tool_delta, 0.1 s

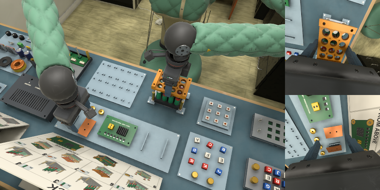R -216 627 288, 0 100 0, -37 0 -93, 78. L 95 598 405, 0 100 -1, 38 1 93, 79. Base. Camera 698, -1 86 52, 100 1 0

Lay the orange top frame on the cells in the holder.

R500500500 L501500501500500501490 B500500500
